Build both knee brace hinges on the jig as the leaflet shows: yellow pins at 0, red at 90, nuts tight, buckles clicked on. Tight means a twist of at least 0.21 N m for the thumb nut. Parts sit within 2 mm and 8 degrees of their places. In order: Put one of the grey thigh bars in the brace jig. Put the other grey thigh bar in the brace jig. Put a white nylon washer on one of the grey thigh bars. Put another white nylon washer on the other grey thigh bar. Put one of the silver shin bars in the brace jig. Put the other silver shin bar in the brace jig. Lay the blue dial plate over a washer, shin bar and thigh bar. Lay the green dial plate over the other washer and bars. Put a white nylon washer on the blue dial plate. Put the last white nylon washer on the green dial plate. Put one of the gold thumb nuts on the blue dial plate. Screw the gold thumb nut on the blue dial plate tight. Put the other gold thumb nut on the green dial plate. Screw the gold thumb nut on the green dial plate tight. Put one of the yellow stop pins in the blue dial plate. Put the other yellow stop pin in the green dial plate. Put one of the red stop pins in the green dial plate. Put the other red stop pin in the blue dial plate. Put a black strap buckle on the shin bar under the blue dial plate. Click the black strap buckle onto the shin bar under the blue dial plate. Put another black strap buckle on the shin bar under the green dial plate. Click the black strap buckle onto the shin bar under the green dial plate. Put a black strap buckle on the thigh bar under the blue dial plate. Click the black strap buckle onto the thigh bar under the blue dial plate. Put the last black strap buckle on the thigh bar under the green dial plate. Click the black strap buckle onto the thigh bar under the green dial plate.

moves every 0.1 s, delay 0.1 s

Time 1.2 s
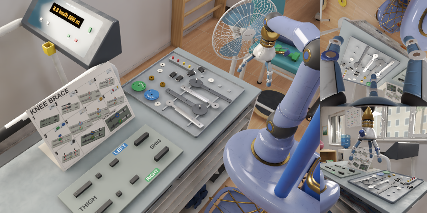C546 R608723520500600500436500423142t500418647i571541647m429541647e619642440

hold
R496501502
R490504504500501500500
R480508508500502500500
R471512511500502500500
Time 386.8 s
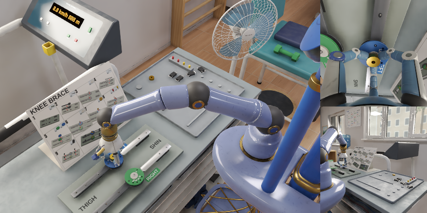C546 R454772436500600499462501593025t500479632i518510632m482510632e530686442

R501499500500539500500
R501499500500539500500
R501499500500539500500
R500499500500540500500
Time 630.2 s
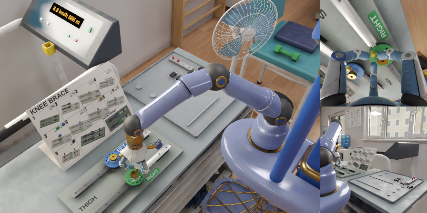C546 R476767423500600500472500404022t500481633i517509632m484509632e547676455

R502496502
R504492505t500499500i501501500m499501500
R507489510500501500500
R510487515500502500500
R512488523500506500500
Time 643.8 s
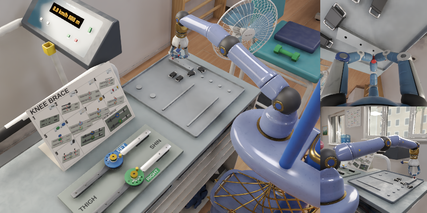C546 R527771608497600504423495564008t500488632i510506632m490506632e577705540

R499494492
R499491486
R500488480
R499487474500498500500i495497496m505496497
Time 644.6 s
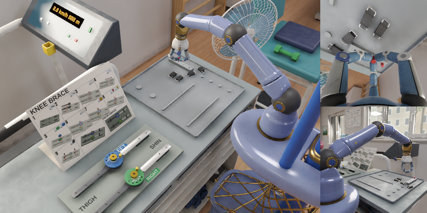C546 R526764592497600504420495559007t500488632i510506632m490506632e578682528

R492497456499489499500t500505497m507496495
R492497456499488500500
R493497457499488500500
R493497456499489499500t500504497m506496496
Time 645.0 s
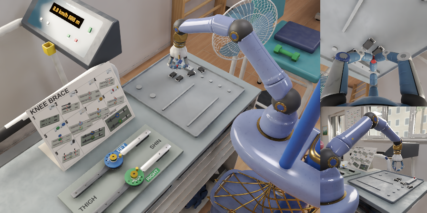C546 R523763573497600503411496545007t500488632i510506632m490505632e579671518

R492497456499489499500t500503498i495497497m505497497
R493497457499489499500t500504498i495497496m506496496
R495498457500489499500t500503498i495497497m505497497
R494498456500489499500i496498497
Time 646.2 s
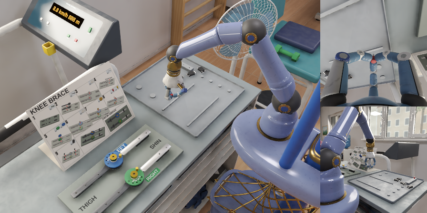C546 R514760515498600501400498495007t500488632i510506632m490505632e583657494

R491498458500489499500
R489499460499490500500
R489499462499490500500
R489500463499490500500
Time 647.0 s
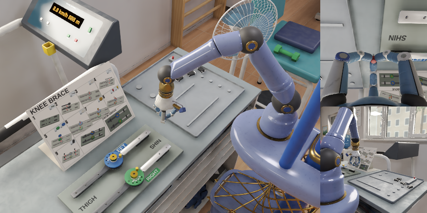C546 R504760480498600500407498464007t500488632i510506632m490505632e578659483

R486501463500490501500
R488501463499490500500
R489500464499491500500
R488500464500491501500
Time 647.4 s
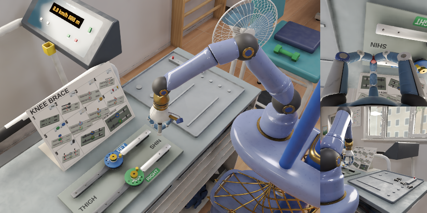C546 R499760464498600499413498451007t500488632i510506632m490505632e572663478

R488500463500490501500
R488500464499490501500
R488500465499491501500
R488500464500491501500i497498498
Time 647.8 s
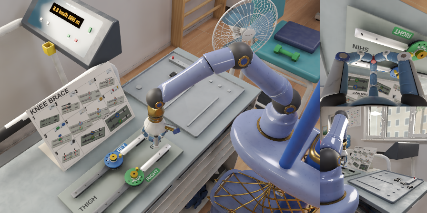C546 R493760448497600499421497439007t500488632i510506632m490505632e567668472

R487501462500490501500
R487501463499490501500
R487501464499491501500
R487502465500491501500t500504498i495497498m506497496
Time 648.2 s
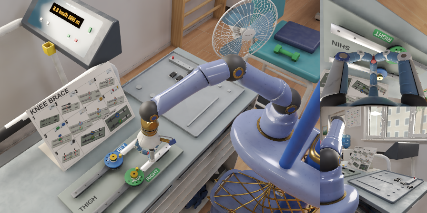C546 R488761431497600498431497428008t500488632i510505632m490505632e562676464

R488503468500492501500i494497496m507496495
R488505473500494501500t500505497
R489506479499496501500
R491508484
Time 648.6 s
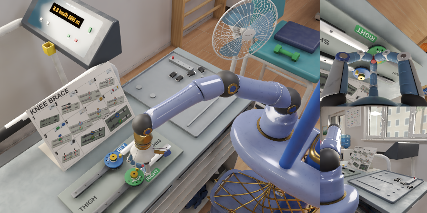C546 R482762417497600498440497420007t500488632i510505632m490505632e556687455

R492509489t500504498i496498498m506497496
R492509491t500503498
R493508492i497498498
R495507494m505497496
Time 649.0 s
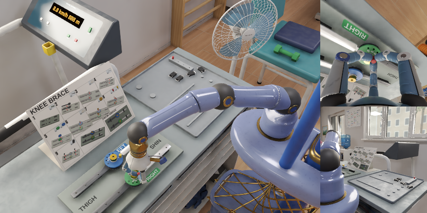C546 R479766412497600497441496419007t500488632i510505632m490506632e554697450

R496505496
hold
R499501499
hold
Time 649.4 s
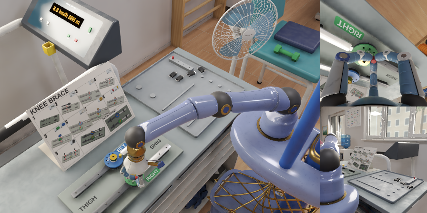C546 R477768410497600497441496419007t500488632i511505632m490506632e553703447

hold
hold
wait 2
R501500499501499500500
hold
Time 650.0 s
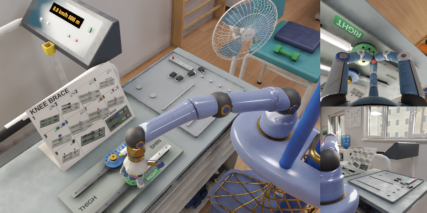C546 R477768409496600497441495419007t500488632i511505632m490506632e553703447

R501501499500500500500
R501501499
hold
R501500499
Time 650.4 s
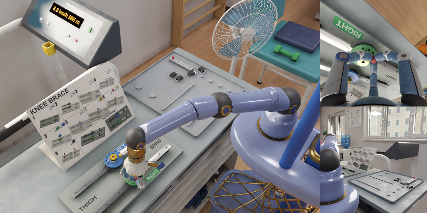C546 R477769409496600497441496419007t500488632i511505632m490506632e553703447

hold
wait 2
R500500501
hold
R501501501
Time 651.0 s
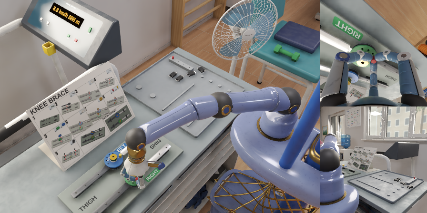C546 R477769409496600497441496419007t500488632i511505632m490506632e553703447

R501501501
R500501501i495499498m505497497
R500501501
hold
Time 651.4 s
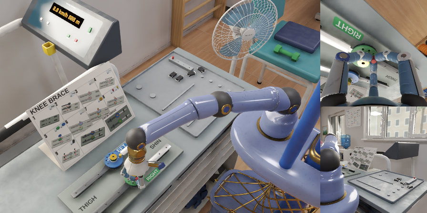C546 R477769409496600497441496419007t500488632i511506632m490506632e553702447

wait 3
R500500500
hold
R500501499
hold
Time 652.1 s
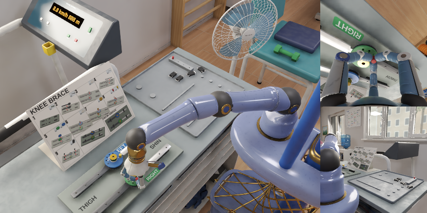C546 R477769409496600497441496419007t500488632i510506632m490506632e553702447

R500501500
R500501501
R501502501
hold
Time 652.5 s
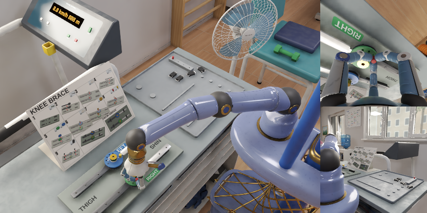C546 R477770409496600497441496419007t500488632i510506632m490506632e553703447

R500501500
R500502500
R500502500
R500501500
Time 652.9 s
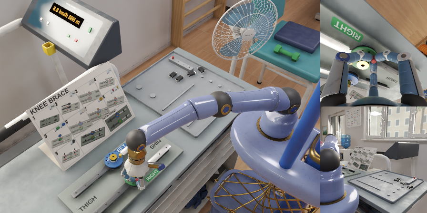C546 R477771409496600497441496419007t500488632i510506632m490506632e553702447

R500501500
R500501500
R500501501
R500502501
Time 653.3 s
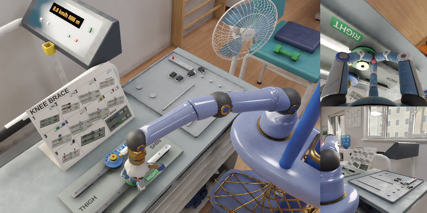C546 R477772409496600497441496419007t500488632i510506632m490506632e553703447

hold
R500501500
R501501500
R501502500
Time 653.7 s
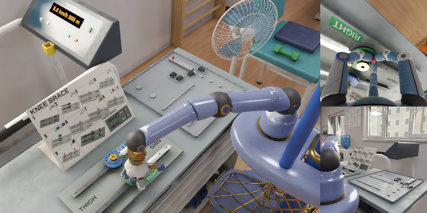C546 R477773409496600497441496419007t500488632i510506632m490506632e552703447

hold
Ri496497497
hold
hold
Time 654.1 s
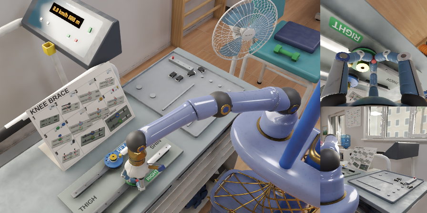C546 R477773409496600497441496419007t500488632i510506632m490506632e553703447

Rt500501499i497499498m503498498
Rt500501500i500501500m501500500
Rt500499500i501501500m499500500
Rt500498500i501501500m499501500
R500500499t500497500i502501500m498501500
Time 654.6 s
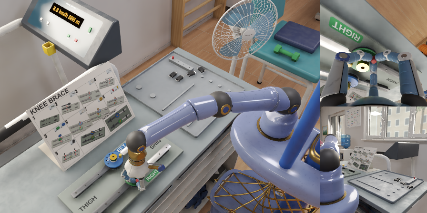C546 R477773409496600497441496419009t500488632i511507632m489506633e553703447

Rt500497500i503501500m497501500
Rt500497500i503502500m497502500
Ri502501500
Rm498501500
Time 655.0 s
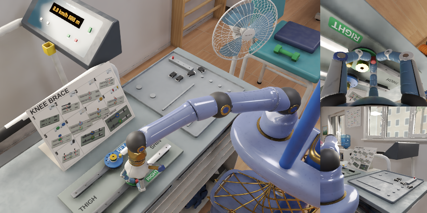C546 R477773409496600497441496419015t500484632i514508632m486508633e553703447

Rt500499500
Rt500498500i502501500m498501500
R500499500
hold
R500499500
R500498500
R500496500
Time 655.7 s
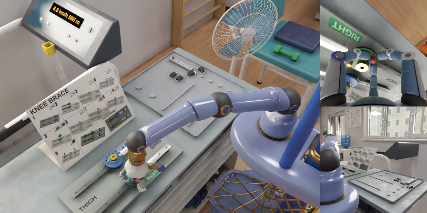C546 R477773409496600497441496419022t500481632i516509632m483509633e552703447

R500494500
R501492501
R501492501
R500492501
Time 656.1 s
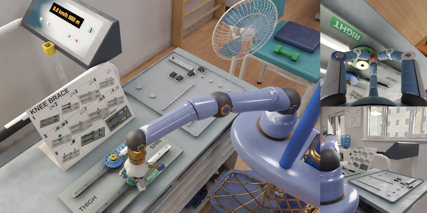C546 R477771409496600497441496419022t500481632i516509632m483509633e553702447

R500494500
R501495500
R501496500
R500497500
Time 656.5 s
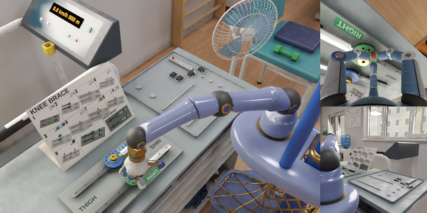C546 R478768409496600497441496419022t500481632i516509632m483509633e553701447

hold
hold
R501496503
R503491507t500499500
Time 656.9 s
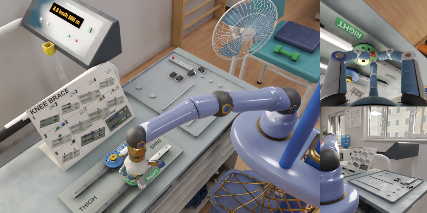C546 R478767409496600497441496419022t500481632i516509632m483509633e553702447

R506487511500502500500
R508486516500504500500
R510488523500508500500
R512491529500512499500
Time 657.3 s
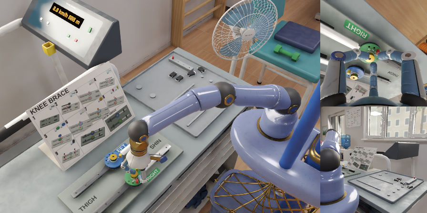C546 R480762414496600498439496421022t500481632i516509632m483509633e555692452

R512495534500515499500
R511497537500516499500
R511498539500517499500
R511498539500518500500
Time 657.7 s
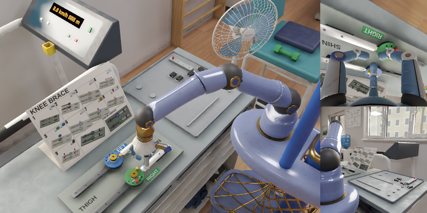C546 R485760428496600498424496435022t500480632i516509632m483509633e560679461

R511498539500518500500
R512498539500517499500
R511497540500517499500
R510497539500518499500
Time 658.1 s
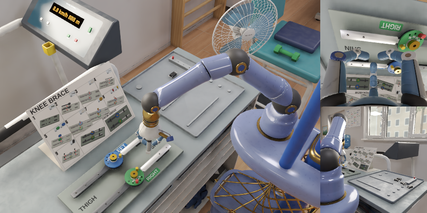C546 R490759445495600499409495458022t500480632i516509632m483509633e566670469

R510498538501518499500
R510499538501518499500
R510498539500517499500
R510497540500517500500
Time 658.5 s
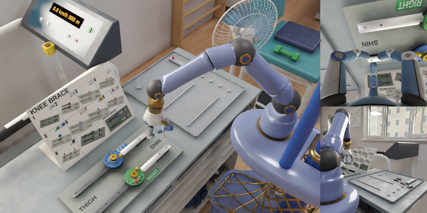C546 R494759462496600500401496484022t500480632i516509632m483509633e571664475

R511498539500517500500
R512498538500518499500
R511498538500518499500
R510498539501517500500
